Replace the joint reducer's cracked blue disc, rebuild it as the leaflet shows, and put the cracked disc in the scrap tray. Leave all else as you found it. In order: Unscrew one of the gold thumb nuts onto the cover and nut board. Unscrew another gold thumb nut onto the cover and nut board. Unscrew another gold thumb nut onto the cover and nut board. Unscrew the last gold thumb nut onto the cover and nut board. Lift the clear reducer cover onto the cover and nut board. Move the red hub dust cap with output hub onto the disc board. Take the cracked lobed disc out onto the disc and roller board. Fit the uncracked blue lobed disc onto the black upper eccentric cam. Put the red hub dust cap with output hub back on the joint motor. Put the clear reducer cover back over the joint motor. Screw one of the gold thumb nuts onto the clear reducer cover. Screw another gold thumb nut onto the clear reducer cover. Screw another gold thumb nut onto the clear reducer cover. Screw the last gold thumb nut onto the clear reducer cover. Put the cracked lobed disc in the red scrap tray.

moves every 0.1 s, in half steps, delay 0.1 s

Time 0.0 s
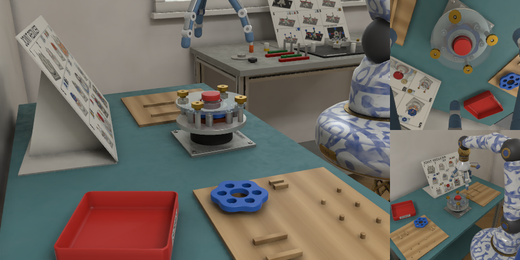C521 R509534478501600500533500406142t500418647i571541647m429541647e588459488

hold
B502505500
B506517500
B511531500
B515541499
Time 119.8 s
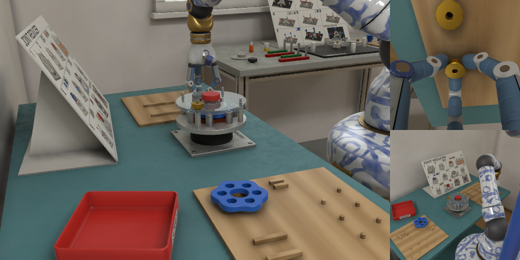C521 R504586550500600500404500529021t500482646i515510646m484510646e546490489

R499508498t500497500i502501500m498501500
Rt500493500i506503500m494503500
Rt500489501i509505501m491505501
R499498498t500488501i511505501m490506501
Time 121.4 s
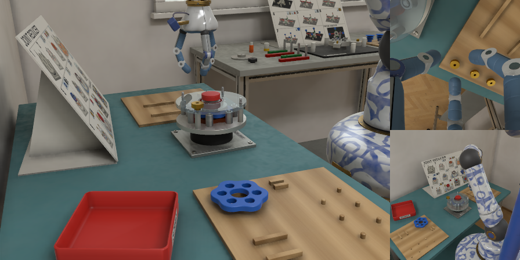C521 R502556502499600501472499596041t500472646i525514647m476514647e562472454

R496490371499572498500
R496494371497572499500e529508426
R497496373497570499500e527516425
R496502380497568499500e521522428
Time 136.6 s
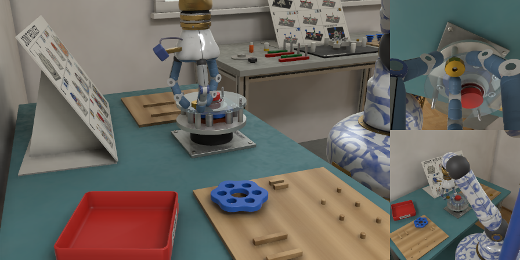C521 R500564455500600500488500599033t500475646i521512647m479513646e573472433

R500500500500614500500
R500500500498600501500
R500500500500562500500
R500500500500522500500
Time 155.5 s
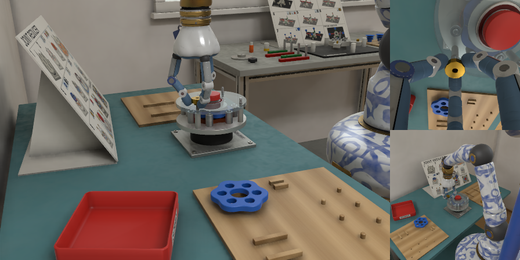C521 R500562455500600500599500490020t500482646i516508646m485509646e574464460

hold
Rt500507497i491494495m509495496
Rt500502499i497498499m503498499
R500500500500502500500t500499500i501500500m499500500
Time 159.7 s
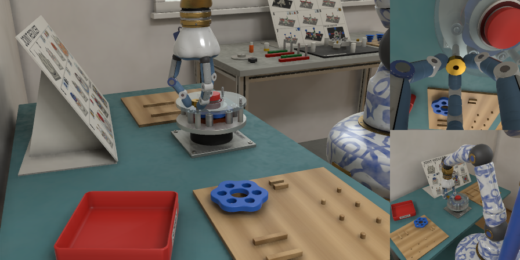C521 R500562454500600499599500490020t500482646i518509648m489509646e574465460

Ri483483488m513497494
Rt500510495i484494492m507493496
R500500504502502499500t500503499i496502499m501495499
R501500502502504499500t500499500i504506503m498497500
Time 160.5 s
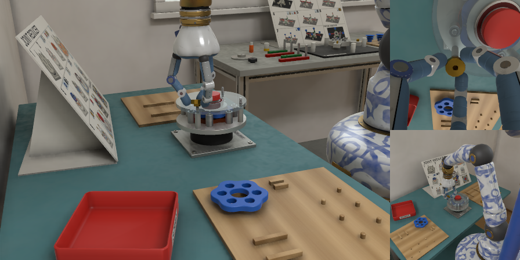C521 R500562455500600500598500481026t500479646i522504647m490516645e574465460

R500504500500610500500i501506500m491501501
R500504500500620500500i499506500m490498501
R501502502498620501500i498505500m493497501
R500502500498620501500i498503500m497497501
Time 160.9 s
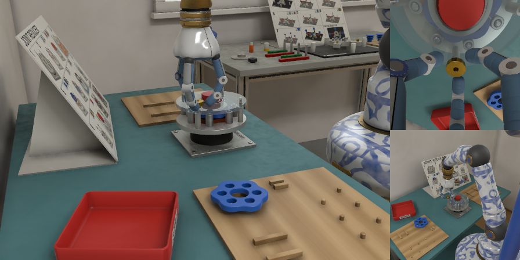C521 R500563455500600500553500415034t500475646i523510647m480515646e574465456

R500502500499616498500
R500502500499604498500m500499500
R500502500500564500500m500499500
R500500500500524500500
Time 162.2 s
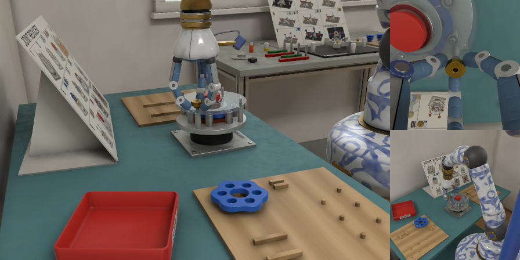C521 R500563455500600500473500404023t500481647i517510647m483510647e574465453

Rt500507496i489494494m509494495
Rt500512493i483490490m516491490
Rt500514493i481489489m517490489
R500498500500492500500m517490490
R500498500500454500500t500509496i487493493m511493494e500500500
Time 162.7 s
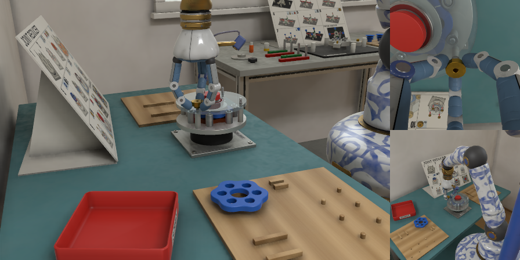C521 R500564455500600500474500404020t500483646i516509646m485509646e574465453

R500498500500412500500
R500498500501388502500i489491494m512495494
R500498500501380502500i491487494m516498494
R501498502502380499500i493484494m515502495
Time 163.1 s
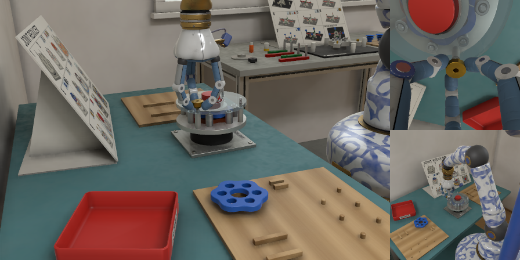C521 R500564455499600500538500408020t500483646i512515646m482503645e574465454

R500498500502380499500t500510496i494481494m517506495
R503498501500382500500t500511495i492480492m519505493
R502498503500390500500t500512494i492477491m520505492
R502498503500430500500t500514493i490477489m520502491
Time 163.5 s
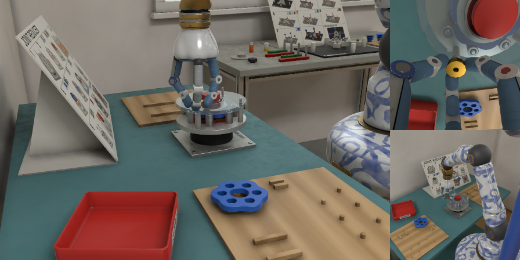C521 R500563454500600500595500470020t500483646i513514646m484505646e573465458

R502496503500474500500m521503491
R500492504i491476489
R501492502
Ri487484490m520497490
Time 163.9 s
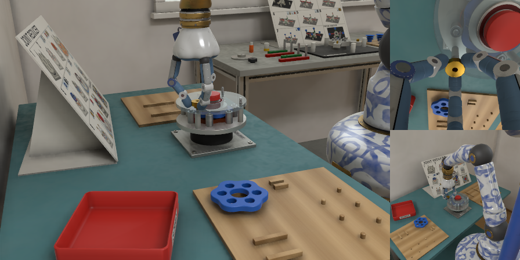C521 R500563455501600500599499490020t500482646i516508646m485510646e573465460

R501492502
Ri485487491m517493491
Ri482493491m511489493
Rt500510495i486496494m507492496
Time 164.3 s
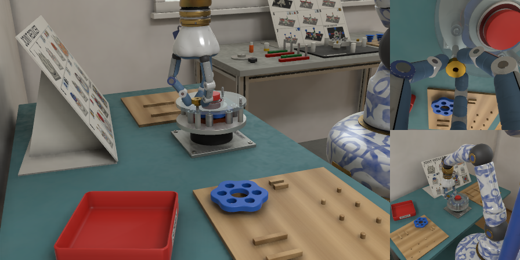C521 R500562455500600500600500490020t500483646i519500645m492516644e573464460

R501500502500502500500t500503499i496501499m502495499
Rt500499500i502502501m500499500
R500500500500504500500t500498500i502502500m499499499
R500500500500514500500t500498500i503501500m499500499
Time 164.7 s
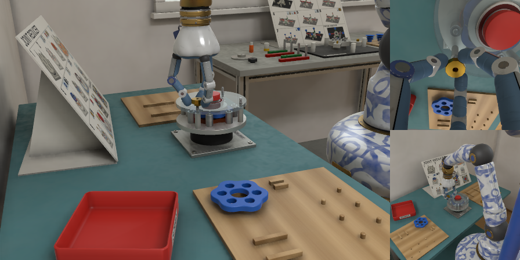C521 R500562455500600499599500489023t500481647i520502646m490516645e574464460

R500500500500550500500t500498500i503501500m498500500
R500502500500588500500t500496500i503504500m495501500e503502482
R500502500500610500500t500496500i501506500m493500501
R500502500500616500500i500507501m491497502
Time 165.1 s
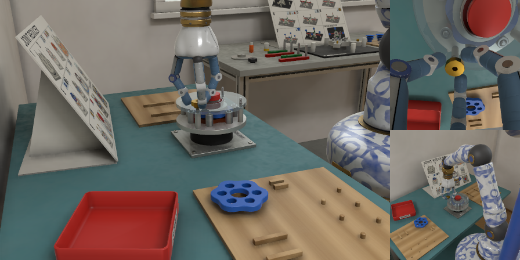C521 R500562455500600500584500446029t500477647i523505646m486517645e574465458

R501502502500620500500i499506501m494497502
R500504500499618498500m497497501
R500504500497614499500
R500502500500604500500i500501500m499499500
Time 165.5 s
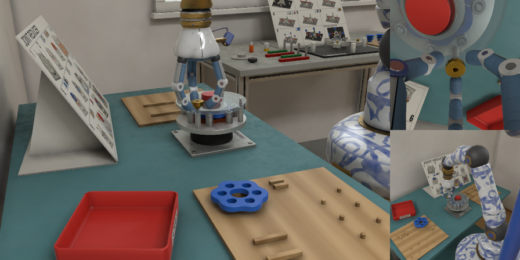C521 R500563455500600500512500401033t500475647i522511647m479513647e574465455

R500500500500564500500i500501500
R500500500500524500500
hold
R500500500500500500500
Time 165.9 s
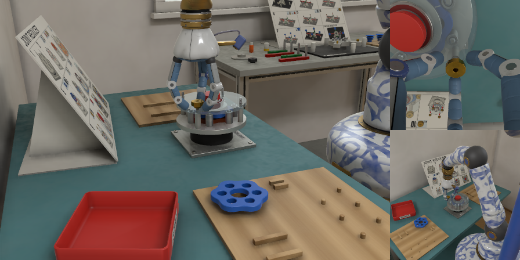C521 R500563455500600500473500404034t500475647i522512647m478513647e574465453

hold
Rt500503500i497499500m503498500
Rt500505500i495498500m504497500
Rt500505500m504497500
Rt500505500i495497500m505497500
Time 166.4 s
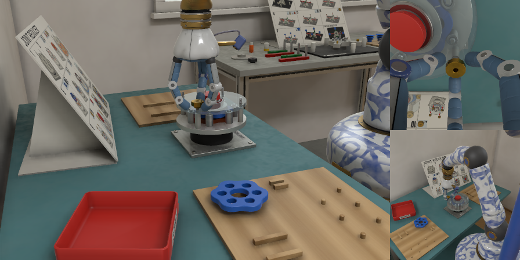C521 R500563455500600500473500404027t500479647i519511647m481511647e574465453

Rt500505500i495497500m505498500
Rt500501500i500499500m505498500
Rt500504498i495497497m505497497
Rt500509495i488493493m511493493
R500500500500492500500t500511495i486492492m513493492
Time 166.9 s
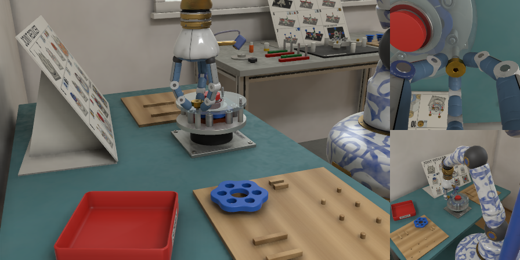C521 R500563455500600500473500404022t500481647i517510647m484509647e574465453

R500500500500454500500e500500500
R500498500500410500500t500509496m512494494
R500498500500388500500i489490494
R500498500501380502500i491487494m515498494
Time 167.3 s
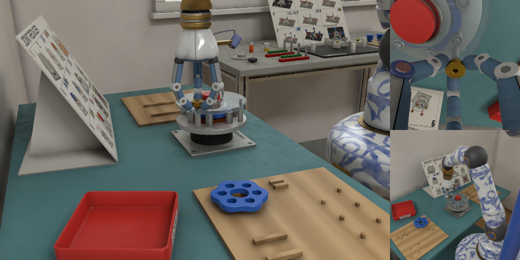C521 R500563455500600500506500400020t500482646i514513646m483506646e574465454

R500498500501378502500t500509496i493484494m516502494
R500498500502380499500i493483494m517504495
R501498502502384499500t500511495i493481493m517505494
R504498502500392500500t500512494i492476491m519506493
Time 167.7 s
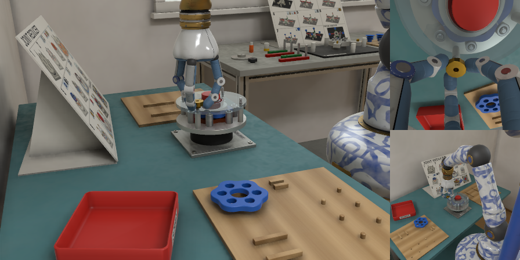C521 R500563454500600500581500442020t500483646i512516646m483502645e573465458

R502496503501430502500t500514494i490477490m520502492
R500494504t500514493i491476490m521504492
R500492504500494500500i491475490m519500492
R499492506
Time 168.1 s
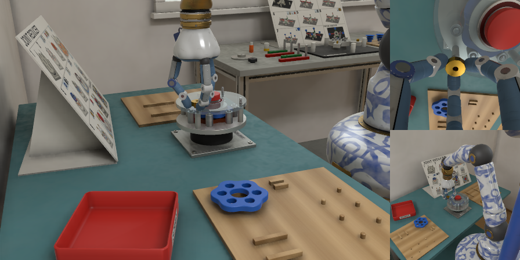C521 R500563454500600500599500489020t500482647i512514646m485507646e573465460

R499492503
Ri485487490m517493490
Ri481494491m511488492
Ri482501493m507483493
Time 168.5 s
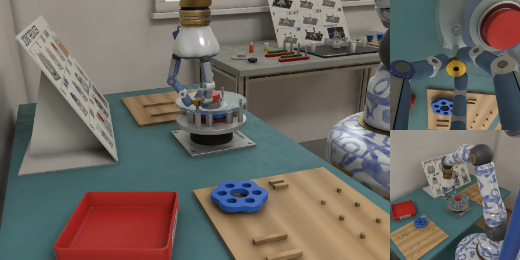C521 R500562454500600500600500490020t500483646i519497645m492516645e573465460

Rt500511495i489498495m508490495
R501500502500502500500t500504498i496499498m504496498
R500500500500504500500t500499500i502498500m503501499
R500500500500504500500t500498500m501501499
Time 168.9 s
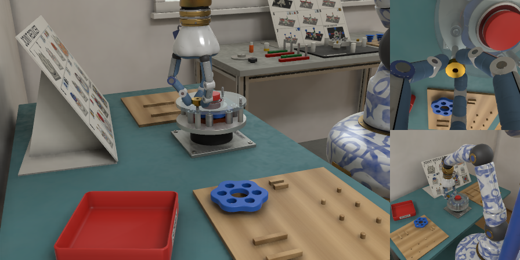C521 R500562455500600500599500490020t500483646i518499645m490516646e574465460

R501500502500512500500t500498500i502500500m500501499
R501500502500550500500t500498500m499501500
R500500500500588500500t500495500i504505500m494502500e502500480
R500502500500610500500i502509501m492500501
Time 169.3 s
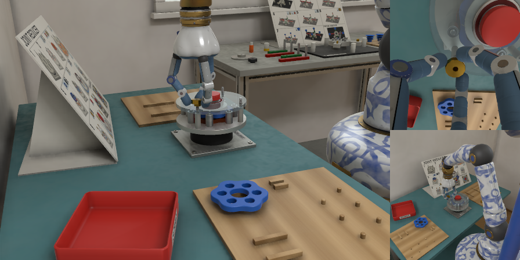C521 R500562455500600500596500473025t500480646i521499645m490518645e574465460

R499504498500618500500i501510501m491496501
R500504500500622500500i500508501m494495501
R500502500498620501500i499505501m496496501
R500502500498616501500i499503500
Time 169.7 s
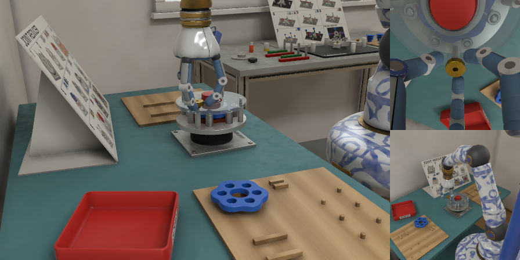C521 R500563455500600500543500410033t500475646i522509646m481515646e574465455

R501502502499604498500i500502500
R500502500499562498500i500501500
R500502500500524500500
R500500500
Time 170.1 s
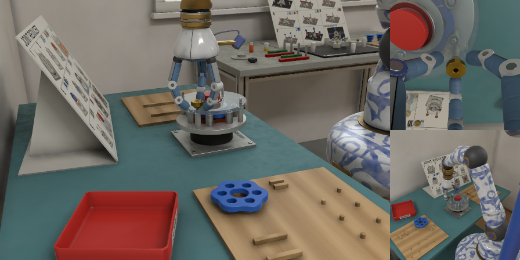C521 R500563455500600500474500403034t500475646i522512646m479513647e574465453

hold
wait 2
Rt500504500i496498500m504497500
hold
Rt500504500i496498500m504497500
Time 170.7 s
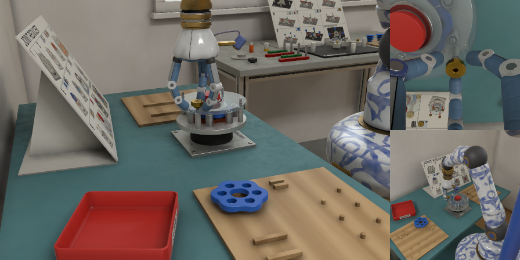C521 R500563455500600500472500404032t500476646i521512647m479513647e574465453

Rt500504500i495498500m505497500
Rt500504500i496498500m505497500
Rt500504501i499500500m501499500
Rt500502499i495497497m505497497
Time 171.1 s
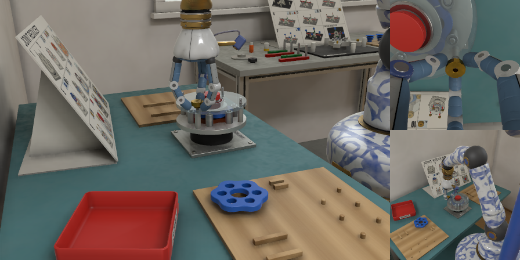C521 R500563455500600500472500404023t500481647i517510647m484510648e574465453

Rt500507496i488493493m512493493
Rt500512493i482489490m518489489
Rt500513493i482490490m518490489
R501498502500474500500m518490490
R500498500500430500500t500512494
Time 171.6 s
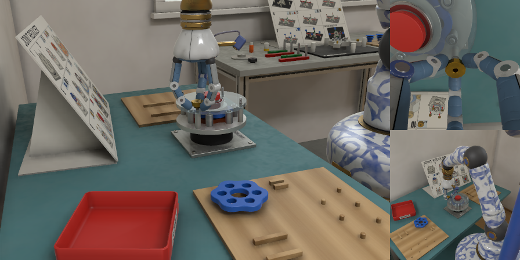C521 R500563455500600500472500404020t500482646i516509646m485509646e574465453

R500498500500396500500i483488490m518491490
R500498500502384499500t500510496i488487493m517496492e499498510
R501498502503380501500t500507497i492486494m516501494
R500498500501378502500i494484494m518503494
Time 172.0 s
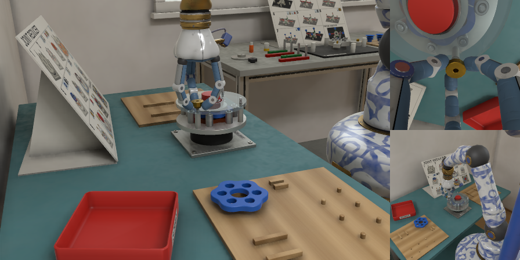C521 R500563455500600500537500407020t500483645i513514646m482503646e573465455

R501498502500380500500t500509496i493481493m518504494
R502498503500384500500t500511495i493477492m520505493
R501498506500410500500t500513494i492476490m520502491
R500496504500454500500i492475490m521503491
